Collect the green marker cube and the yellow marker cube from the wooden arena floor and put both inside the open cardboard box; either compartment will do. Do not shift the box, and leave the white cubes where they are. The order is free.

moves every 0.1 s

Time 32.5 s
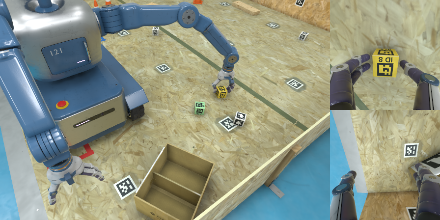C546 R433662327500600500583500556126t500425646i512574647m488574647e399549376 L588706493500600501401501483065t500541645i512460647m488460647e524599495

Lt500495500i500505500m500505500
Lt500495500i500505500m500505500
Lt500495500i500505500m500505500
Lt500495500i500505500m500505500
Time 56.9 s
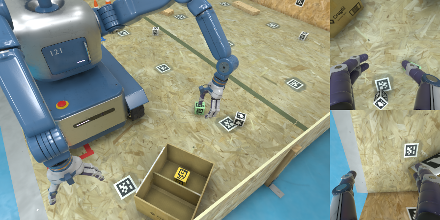C546 R433662327500600500583500556126t500425646i512574647m488574647e399549376 L549676427475597492472500596074t500546645i512455646m488455647e519569476

L511511534500512503500
L510511533500511503500
L509513532500511503500
L508515532500511503500
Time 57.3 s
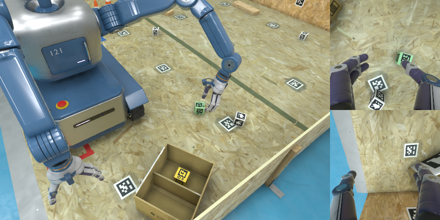C546 R433662327500600500583500556126t500425646i512574647m488574647e399549376 L554681442469595496489501599074t500546645i512455646m488455647e522576483

L508518530500511503500
L508520527501510503500
L506520523501509503500
L503518519500507502500
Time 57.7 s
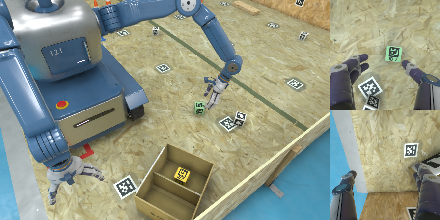C546 R433662327500600500583500556126t500425646i512574647m488574647e399549376 L557689454464593501504501600074t500546645i512455646m488455647e524583482

L502515516500506501500
L502510512501504500500
L501505506501502500500
hold
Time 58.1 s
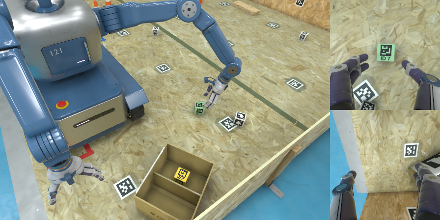C546 R433662327500600500583500556126t500425646i512574647m488574647e399549376 L558694459463593504511500599074t500546645i512455646m488455647e524587481

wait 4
L499501500
hold
hold
hold
L499502500
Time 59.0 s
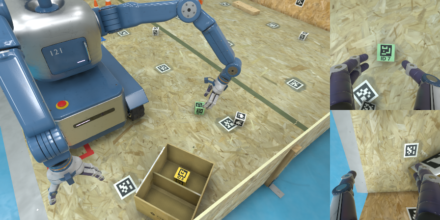C546 R433662327500600500583500556126t500425646i512574647m488574647e399549376 L557694459463593504511500599074t500546645i512455646m488455647e524587480

L497505500
L496508501
L495511502
L494514502
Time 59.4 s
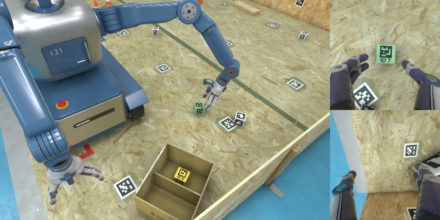C546 R433662327500600500583500556126t500425646i512574647m488574647e399549376 L556697459463593504511500599074t500546645i512455646m488455647e524588480

L492517502
L492518502499499500500
L493517502
L494515502
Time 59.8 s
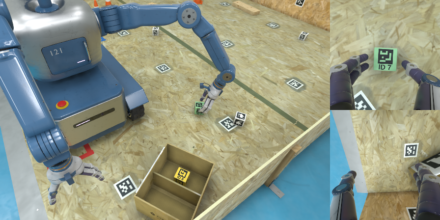C546 R433662327500600500583500556126t500425646i512574647m488574647e399549376 L553704460462593503510501600074t500546645i512455646m488455647e525592478

L495512502
L495509500
L496507499
L498504500
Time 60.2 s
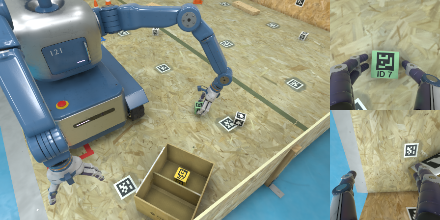C546 R433662327500600500583500556126t500425646i512574647m488574647e399549376 L551709460463593503510501600074t500546645i512455646m488455647e525594476

hold
L500501500
hold
hold
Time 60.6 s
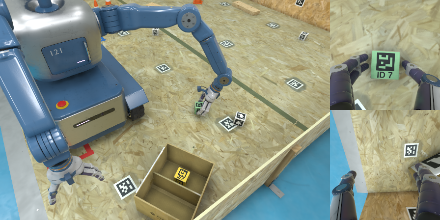C546 R433662327500600500583500556126t500425646i512574647m488574647e399549376 L551709460463593503510501600074t500546645i512455646m488455647e525594476

Lt500494500i500505500m500505500
hold
Li500505500m500505500
Lt500495500i500505500m500505500
Lt500495500i500505500m500505500
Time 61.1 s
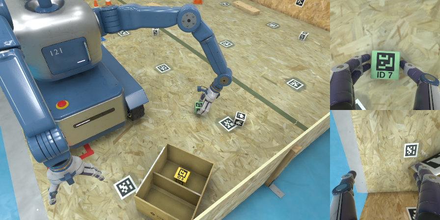C546 R433662327500600500583500556126t500425646i512574647m488574647e399549376 L551709460463593503510501600062t500540645i512461646m488461647e525594476

Lt500495500i500505500m500505500
Lt500495500i500505500m500505500
Lt500495500i500505500m500505500
Lt500496500i500505500m500505500
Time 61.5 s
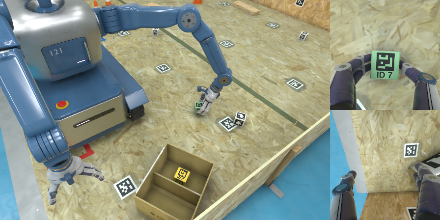C546 R433662327500600500583500556126t500425646i512574647m488574647e399549376 L551709460463593503510501600050t500534645i512467647m488467647e525594476

Lt500501500i500505500m500505500
Lt500489498i500508499m500508499
Lt500476493i500516496m500517496
Lt500466488i500523493m500523493
Li500524493m500524493
Lt500467488i500526492m500526492
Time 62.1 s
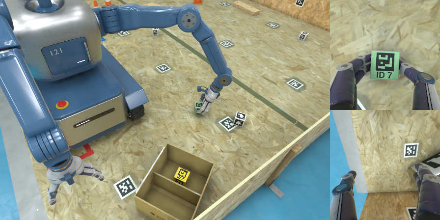C546 R433662327500600500583500556126t500425646i512574647m488574647e399549376 L551709460463593503510501600045t500531645i512469647m488469647e525594476

hold
hold
L499496500
L499491500
L500484498500499499500
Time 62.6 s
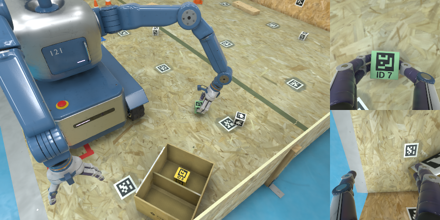C546 R433662327500600500583500556126t500425646i512574647m488574647e399549376 L551706460463593503510501600045t500531645i512469647m488469647e525592478

L500479497
L500476495501497500500
L499474492501495501500
L497472488500494501500
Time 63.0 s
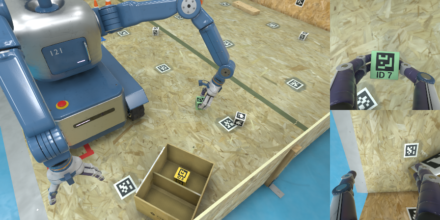C546 R433662327500600500583500556126t500425646i512574647m488574647e399549376 L551695457463593501504500600045t500531645i512469647m488469647e524585484

L495473484500493500500
L493475480500492500500
L492477476500492500500
L490479474500492500500
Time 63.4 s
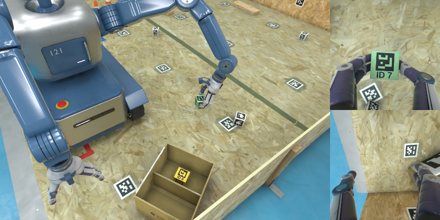C546 R433662327500600500583500556126t500425646i512574647m488574647e399549376 L548684447464593497492500600045t500531645i512469647m488469647e522578487

L490481473500492501500
L491483472499491501500
L491486473499491500500
L490488473499491500500
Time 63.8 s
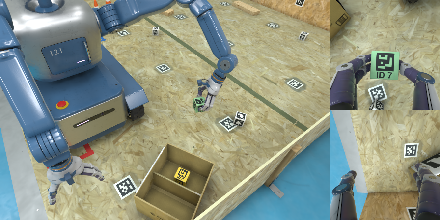C546 R433662327500600500583500556126t500425646i512574647m488574647e399549376 L544677434464593492479500598045t500531645i512469647m488469647e521572483

L490489474500492500500
L490490473500491500500
L490491472499491500500
L489492471499491500500
